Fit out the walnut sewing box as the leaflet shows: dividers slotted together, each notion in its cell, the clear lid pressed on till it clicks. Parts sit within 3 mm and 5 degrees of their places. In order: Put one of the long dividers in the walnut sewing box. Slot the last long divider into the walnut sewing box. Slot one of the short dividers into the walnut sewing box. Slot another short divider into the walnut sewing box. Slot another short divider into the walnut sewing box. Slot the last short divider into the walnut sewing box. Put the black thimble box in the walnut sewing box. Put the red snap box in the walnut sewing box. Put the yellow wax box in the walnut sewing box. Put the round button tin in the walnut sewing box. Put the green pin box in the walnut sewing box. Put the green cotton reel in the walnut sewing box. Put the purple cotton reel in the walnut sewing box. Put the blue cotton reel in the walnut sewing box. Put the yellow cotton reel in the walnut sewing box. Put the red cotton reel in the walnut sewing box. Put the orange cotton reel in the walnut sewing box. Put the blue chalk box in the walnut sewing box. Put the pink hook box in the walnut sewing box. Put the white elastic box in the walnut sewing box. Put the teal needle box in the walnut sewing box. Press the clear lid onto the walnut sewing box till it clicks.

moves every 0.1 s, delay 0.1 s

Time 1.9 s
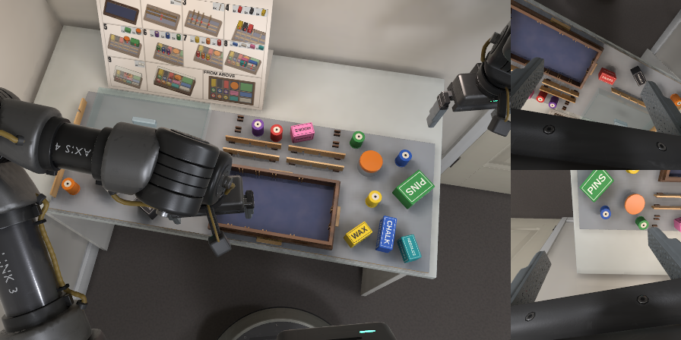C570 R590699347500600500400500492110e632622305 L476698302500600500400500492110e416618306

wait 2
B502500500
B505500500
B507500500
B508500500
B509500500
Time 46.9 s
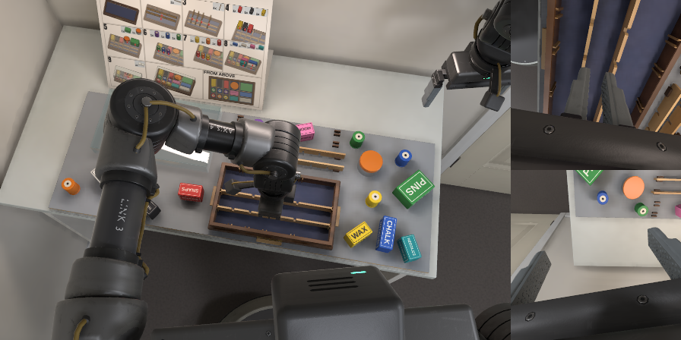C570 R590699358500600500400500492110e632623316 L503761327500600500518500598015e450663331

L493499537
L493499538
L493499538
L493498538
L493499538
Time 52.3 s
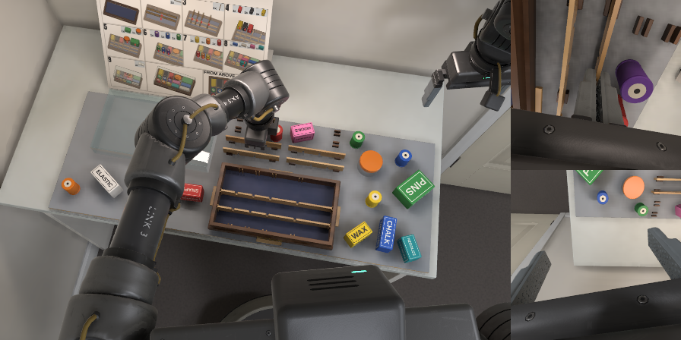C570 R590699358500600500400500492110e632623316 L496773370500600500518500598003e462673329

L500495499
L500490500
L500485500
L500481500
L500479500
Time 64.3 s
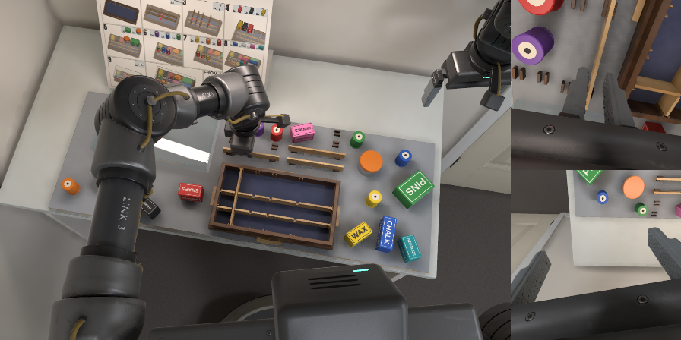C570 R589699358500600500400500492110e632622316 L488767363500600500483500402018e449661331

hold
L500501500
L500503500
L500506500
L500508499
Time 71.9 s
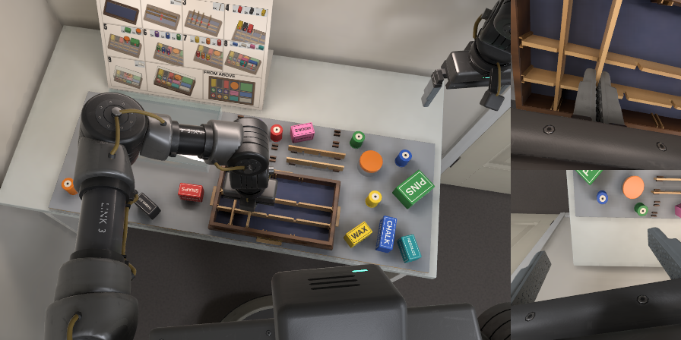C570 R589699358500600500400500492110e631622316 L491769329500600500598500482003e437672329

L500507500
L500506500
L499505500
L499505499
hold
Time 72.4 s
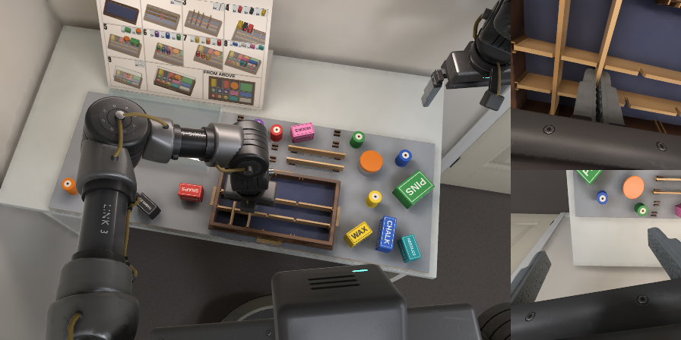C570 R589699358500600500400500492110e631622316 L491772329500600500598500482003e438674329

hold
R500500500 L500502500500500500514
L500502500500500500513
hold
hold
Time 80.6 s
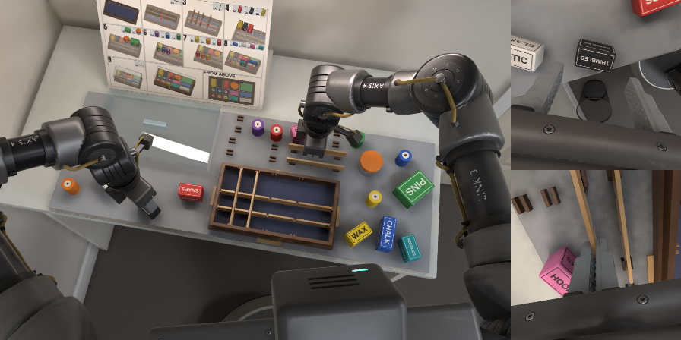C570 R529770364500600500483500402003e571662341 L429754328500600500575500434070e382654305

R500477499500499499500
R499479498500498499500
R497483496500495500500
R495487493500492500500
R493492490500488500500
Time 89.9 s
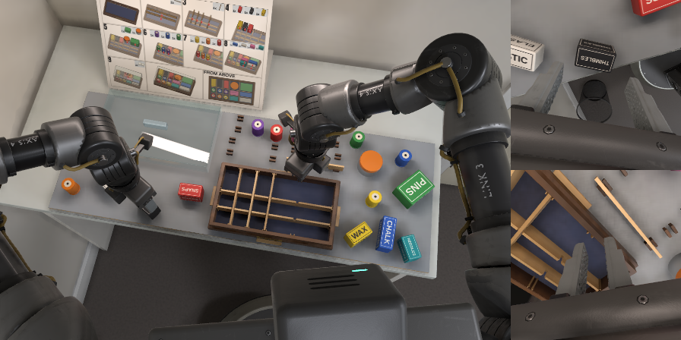C570 R523760346500600500562500579020e569650341 L429754328500600500575500434070e382654305

R513500511500482500500
R512500511500482500500e509500500
R512499512500483500500
R512500510500483500500e512504500
R510502509500486500500e512508501
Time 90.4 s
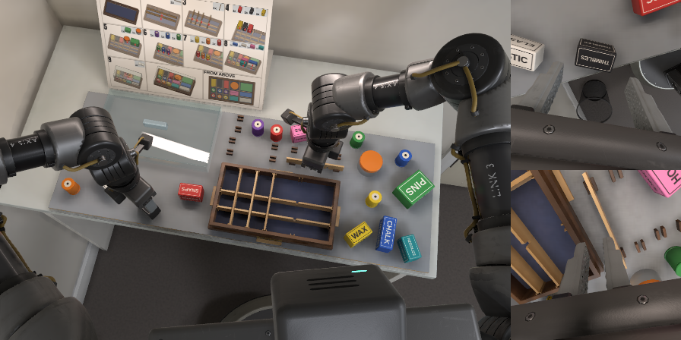C570 R530761352500600500534500594017e575651341 L429754328500600500575500434070e382654305

R508506507500489500500
R506509505500493500500
R503512501
R501510500501499500500
R499510500
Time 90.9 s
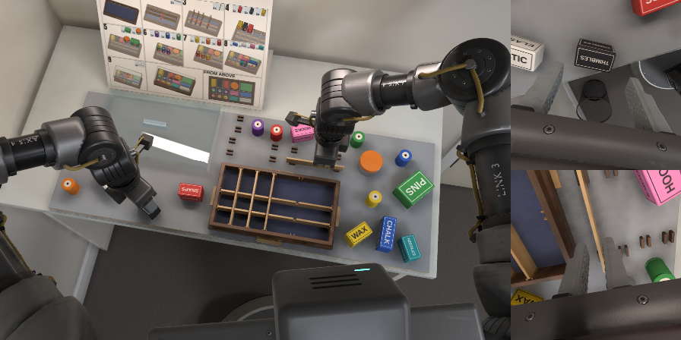C570 R533764355500600499518501598017e578654341 L429754328500600500575500434070e382654305

R499508500
R500504500
R501501500 L501500500
hold
L500500500
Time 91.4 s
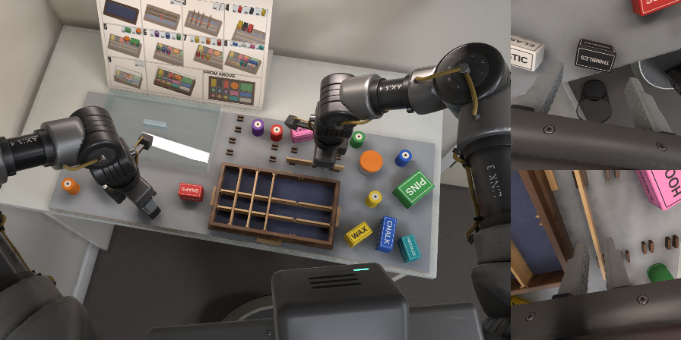C570 R533767355500600500517500598017e578657341 L429754328500600500575500434070e382654305

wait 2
R500501500
R500503500
R500506500
R500508500e501511500
R500508499
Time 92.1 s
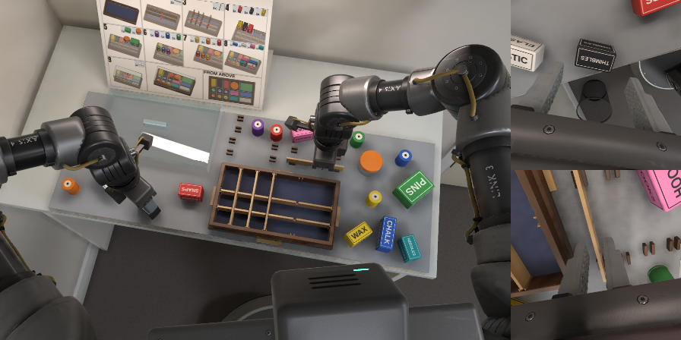C570 R533769355500600500517500598017e577658341 L429754328500600500575500434070e382654305

R500508499e504514499
R499508500
R500509500
R500506500
R500504500e502507499
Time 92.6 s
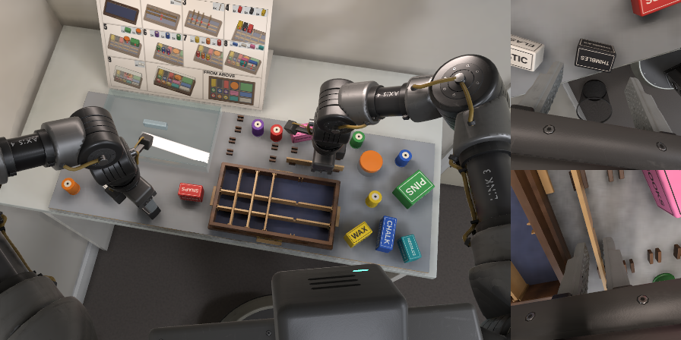C570 R533773355500600500517500598017e578664341 L429754328500600500575500434070e382654305

hold
hold
hold
hold
R500500500500500500483
hold
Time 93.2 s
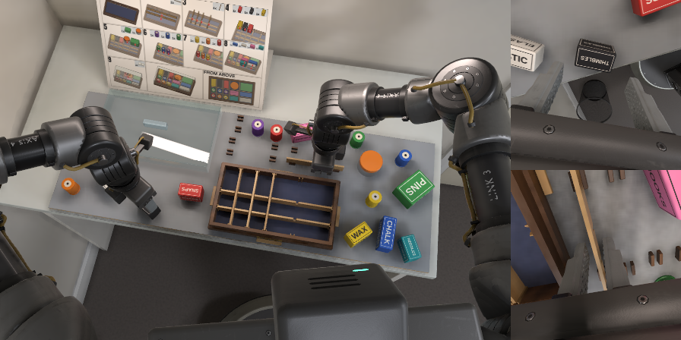C570 R533774355500600500517500598017e579666340 L429754328500600500575500434070e382654305

hold
hold
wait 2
R500497500
R501494500
R501490500
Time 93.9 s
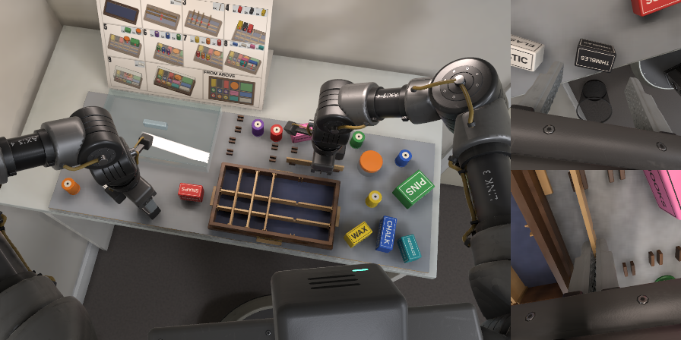C570 R533774355500600500517500598003e579665340 L429754328500600500575500434070e382654305

R500486499
R500481499
R500478500
R500478500
R499480498499502500500
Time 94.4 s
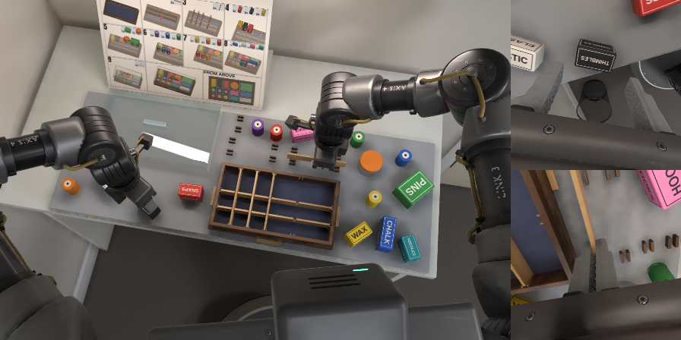C570 R533766355500600501517500598003e581660341 L429754328500600500575500434070e382654305

R498483497499505500500
R497487495500508500500
R496493492500512500500
R495497489500515500500
R495499488500517500500
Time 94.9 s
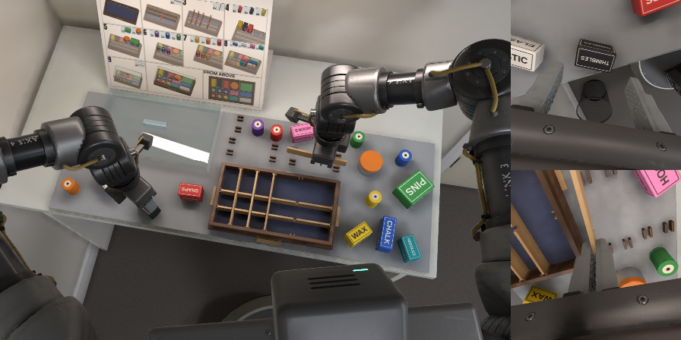C570 R532758353500600500528500596003e582655341 L429754328500600500575500434070e382654305

R495499488500517500500
R494500488500518500500
R493500487500518500500
R493501487500518500500
R494500487500517500500
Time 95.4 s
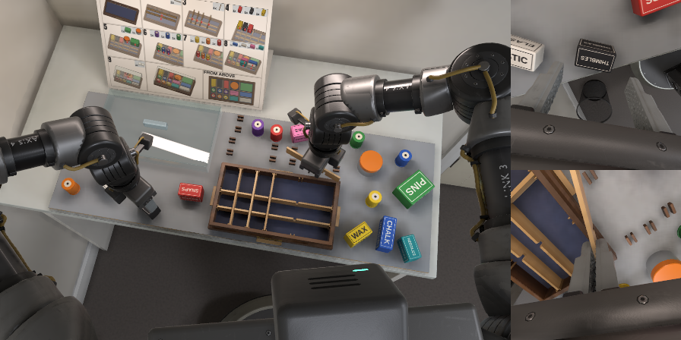C570 R529758347500600500557500582003e582658341 L429754328500600500575500434070e382654305

R494500488500517500500
R494500488500518500500
R494500488499518500500
R493500488499517500500
R493499488500517500500
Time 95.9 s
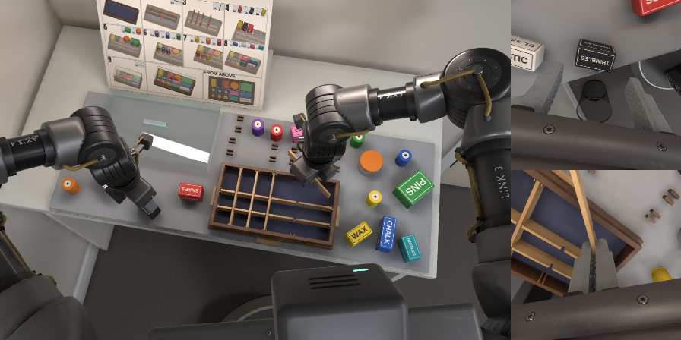C570 R526758340500600500580500560003e580661341 L429754328500600500575500434070e382654305

R494500488500518500500
R494500487500518500500e493502500
R494500487500518500500
R494500488500517500500
R494500487500518500500
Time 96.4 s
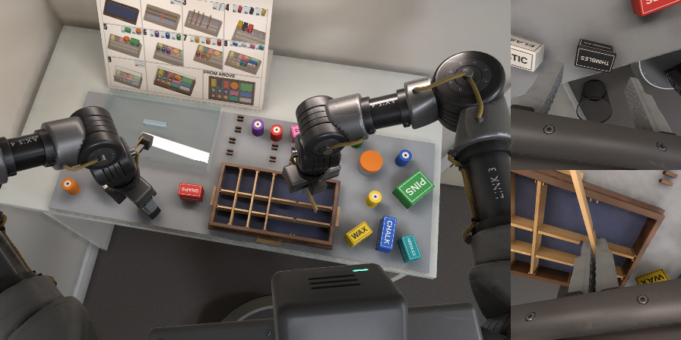C570 R522758334500600500595500532003e577662341 L429754328500600500575500434070e382654305

R494500487500518500500e490498500
R494500488500517499500e488493500
R494500489500517500500
R494501488500517500500
R496503490500514500500e493504500
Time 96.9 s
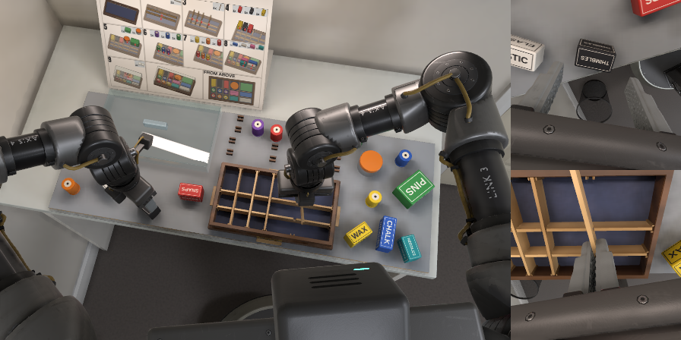C570 R519758328500600500600500501003e572662341 L429754328500600500575500434070e382653306

R496504492500511500500
R498507495499507500500
R499510497500504500500
R500512499
R500510500
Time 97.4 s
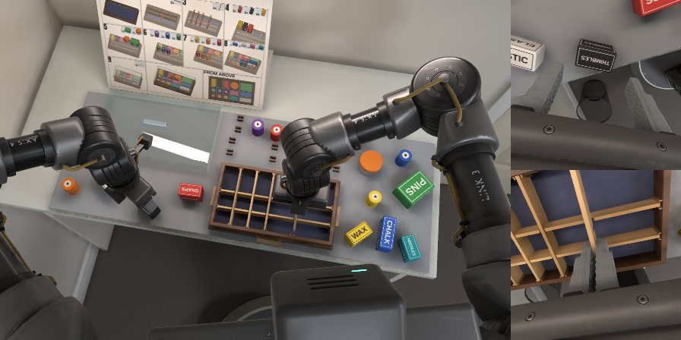C570 R518761324500600500599500483003e570666340 L429754328500600500575500434070e382654305

R500507501
R500504500
R500502500
hold
R500500500
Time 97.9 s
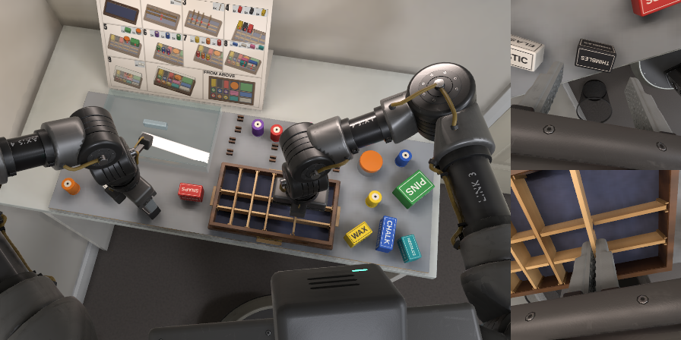C570 R517764324500600500599500483003e569668340 L429754328500600500575500434070e382654305

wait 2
R500501500
R500502500
R500503500
R500503500
R500504500
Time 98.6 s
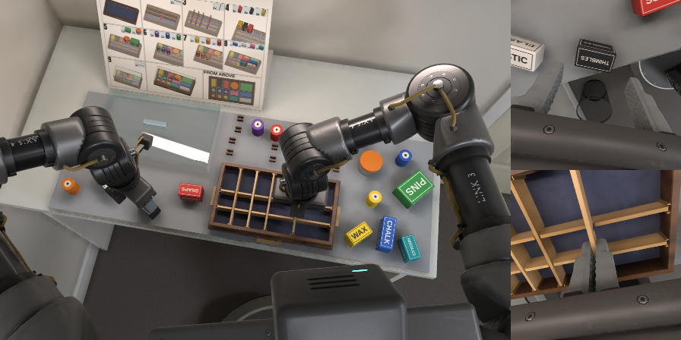C570 R517765324500600500599500483003e569669340 L429754328500600500575500434070e382654305

R500505500
R500505499
R500505500
R500506500
R500506500
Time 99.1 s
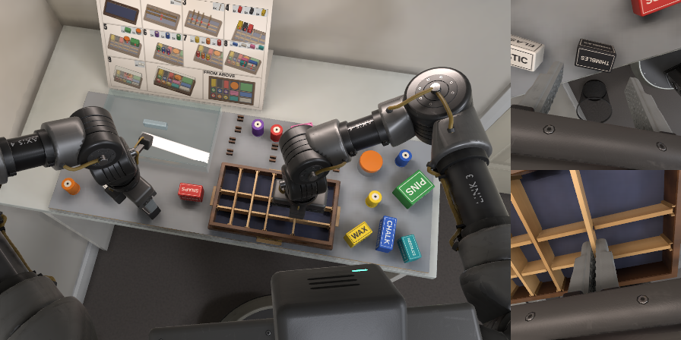C570 R517768324500600500599500483003e569671339 L429754328500600500575500434070e382654305

R500506499
R500507499
R500507500
R500507500
R500506500
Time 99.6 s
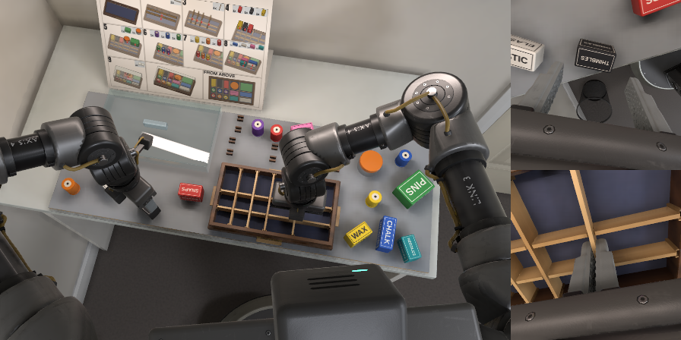C570 R517771324500600500599500483003e569674339 L429754328500600500575500434070e382654305

R500505500
hold
hold
L500500500
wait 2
R500502500500500500514
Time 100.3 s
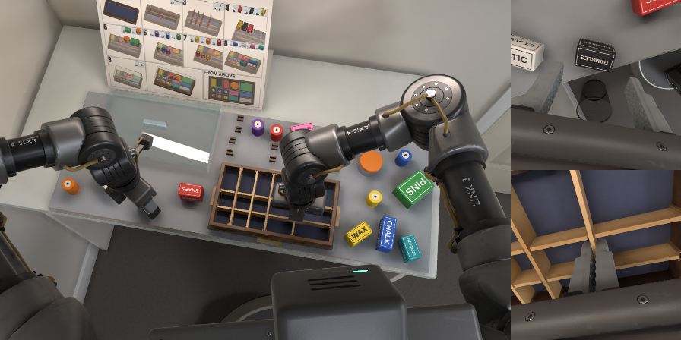C570 R517772324500600500599500483003e569675339 L429754328500600500575500434070e382654305

R500502500500500500513
R500502500
hold
hold
hold
R501500500
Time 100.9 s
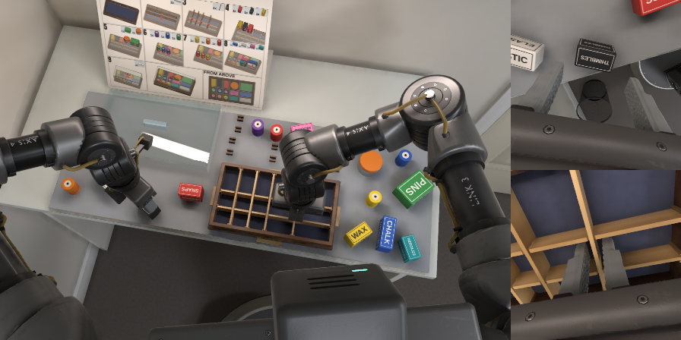C570 R517773324500600500599500483016e569675338 L429754328500600500575500434070e382654305

hold
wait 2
R500497500
R500494500
R500490500
R500485500
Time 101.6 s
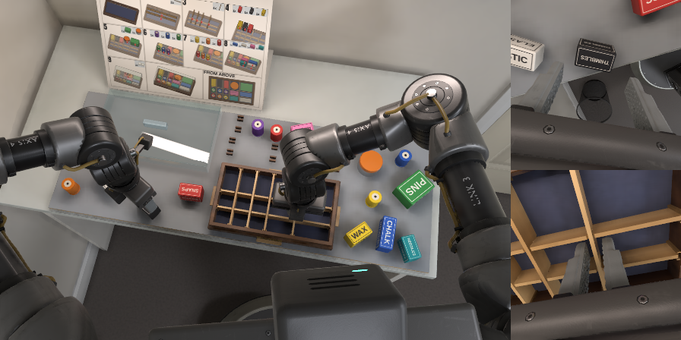C570 R517772324500600500599500483016e569674339 L429754328500600500575500434070e382654305

R500480500
R500478499500500500506
R503480498500498500500
R508483497500495500509
R515488495499491500500e511486502
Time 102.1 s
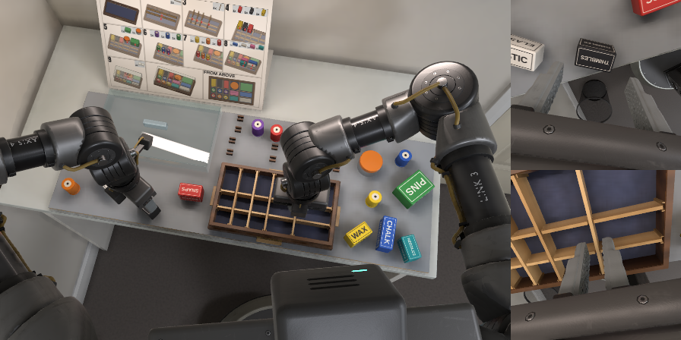C570 R518762324500600501599500485023e570668340 L429754328500600500575500434070e382654305

R520492492499488500508
R525497490500486500500
R527499489500484500508
R529500489500483500500
R529500489500483500509
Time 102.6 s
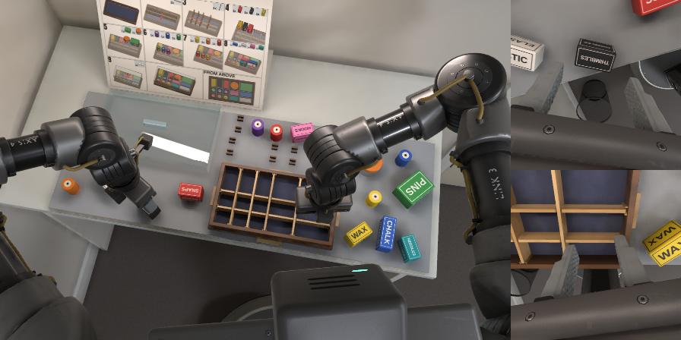C570 R530759319500600500600500509041e579663341 L429754328500600500575500434070e382654305

R528500489500483500500
R528500488500483499508
R528500489500483499500
R527500489500484500506
R526500490500485500500
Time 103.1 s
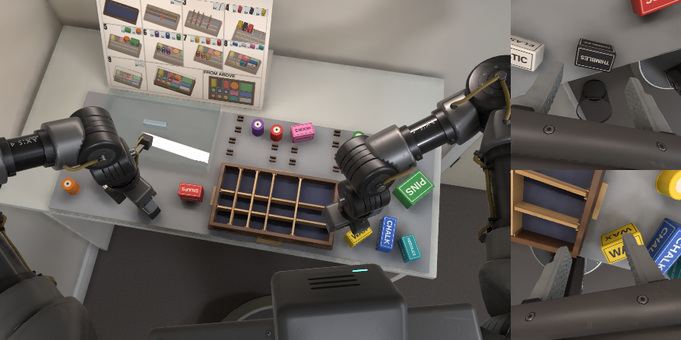C570 R544759314500600501592500539064e591663340 L429754328500600500575500434070e382654305

R522501491499488500500
R516501494499491500500
R509500496500495500500
R504499499 L500500500
R501500500500499499505
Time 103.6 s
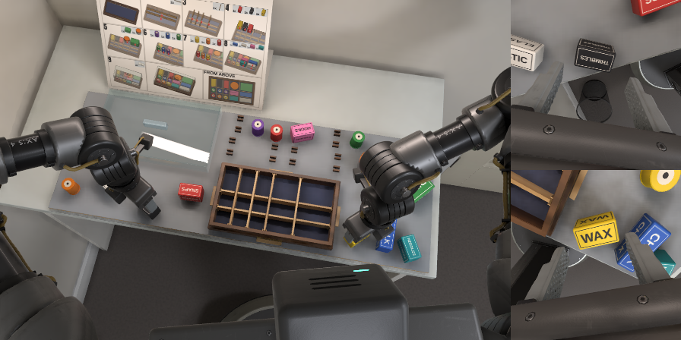C570 R553759310499600500584500554064e601664337 L429754328500600500575500434070e382654305

R500500500
hold
R500500500500500500497
hold
hold
L500503500
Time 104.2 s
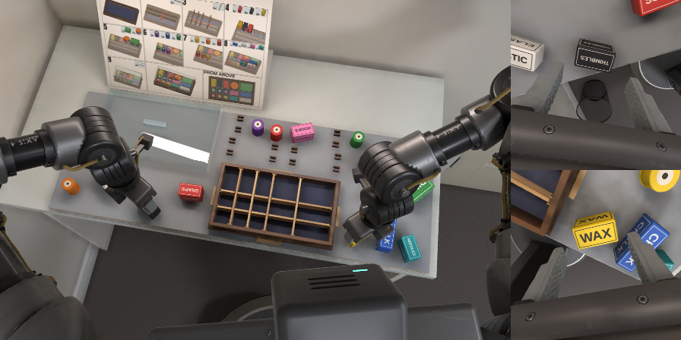C570 R553759310500600500584500554066e600664337 L429754328500600500575500434070e382654305

L499507500500500500503
L499513500
L499518500
L499520499500500500495
L499519500
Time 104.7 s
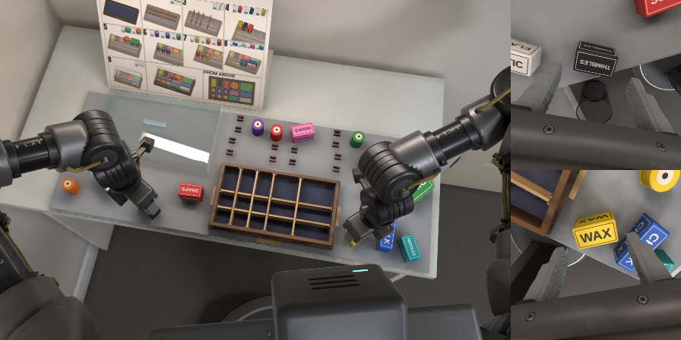C570 R553759310500600500584500554066e600664337 L429759328500600500575500434073e382657306

L500517500
L500514500
L500512500
L500510500
L501507500
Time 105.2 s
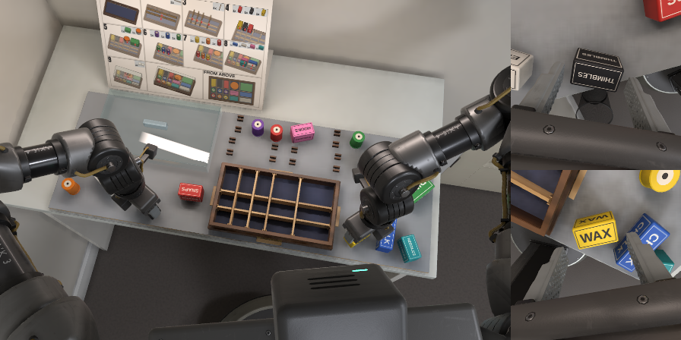C570 R553759310500600500584500554066e600664337 L429767328500600500575500434068e383663306

L501504500
hold
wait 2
L500500500500500500495
hold
L500500500500500500495
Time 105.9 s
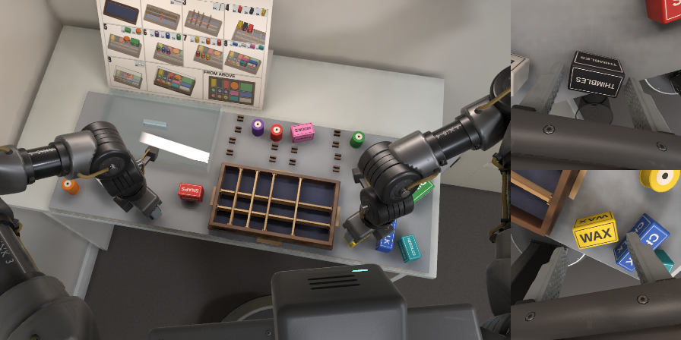C570 R553759310500600500584500554066e600664337 L429770328500600500575500434068e384665306

L500500500500500500495
hold
hold
L500500499500500500495
hold
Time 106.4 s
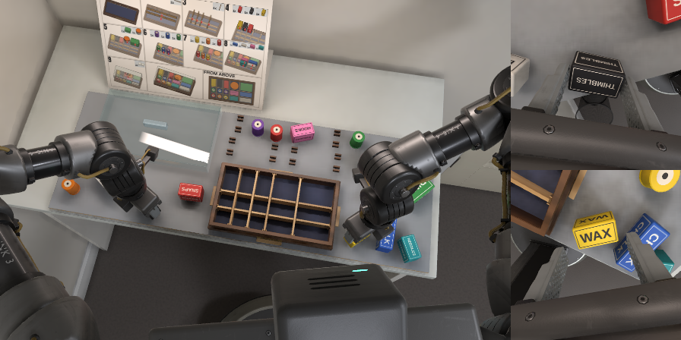C570 R553759310500600500584500554066e600664337 L429770328500600500575500434058e384665306

L500500500500500500495
hold
L500500500500500500495
L500500500500500500504
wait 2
L500498500
L500495500
L500490501
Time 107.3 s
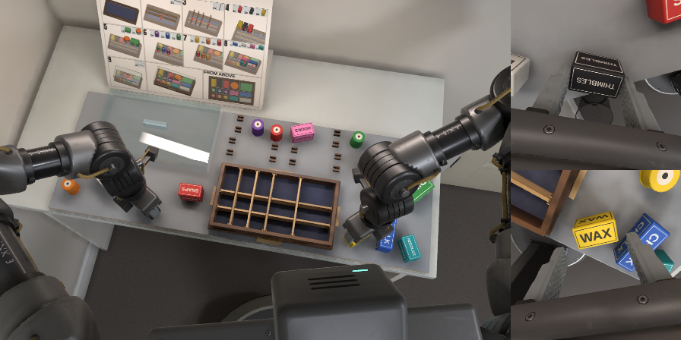C570 R553759310500600500584500554066e600664337 L429769328500600500575500434053e384665306

L500485501
L500481500e498485500
L500479499
L501478500
L503479501500501500500
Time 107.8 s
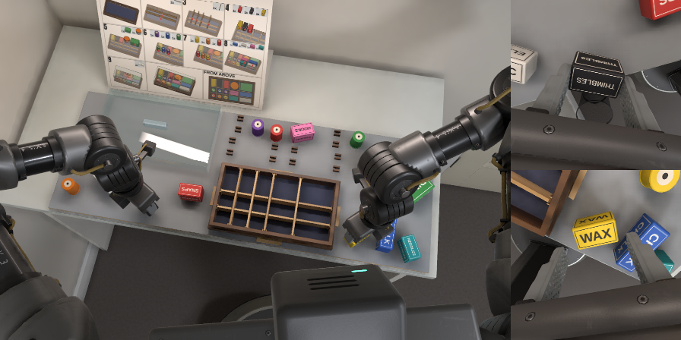C570 R553759310500600500584500554066e600664338 L429762328500600500575500434053e382659306

L508483502500504500500
L515487504500508500500
R500500500 L524492506499512500500
L531496508499515500500
L535499508500517500500
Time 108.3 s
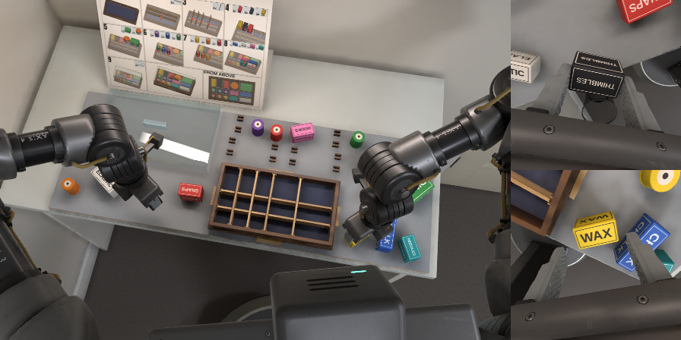C570 R553759310500600500584500554066e600664338 L435754330501600500568500427053e386654309

L535500508500517500500
L535500508500517500500e532497521
L534499508501517500500
L535499508501518500500
L536500508500518500500
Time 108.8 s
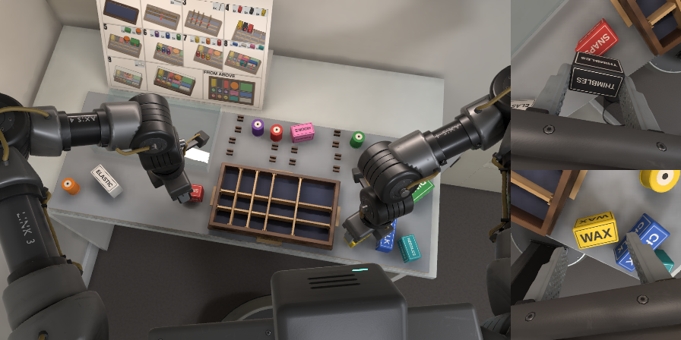C570 R553759310500600500584500554066e600664337 L453753334500600500543500410053e402653320

L536500509500517500500
L535500509500517499500
L535500509500518499500
L535500508500518500500
L535500508500517500500
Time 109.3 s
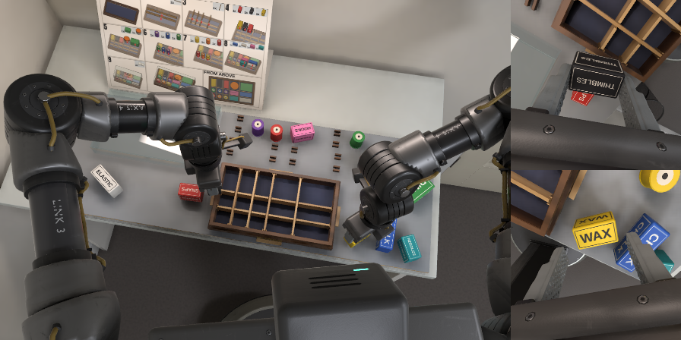C570 R553759310500600500584500554066e600664337 L471753339500600499512499401053e419654327

L534500508501516500500
L529502507501514500500
L521505505500510500500
L512509503500506499500
L506511501500503499500
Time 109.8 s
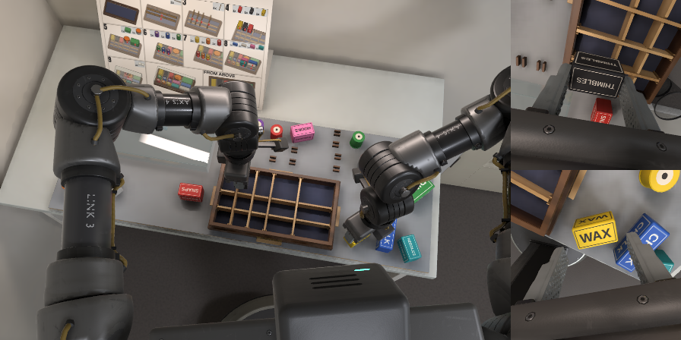C570 R553759310500600500584500554066e600664337 L487755342500600500486500401053e436655330

L502510500
L501509500
L501507500
L501505500
hold
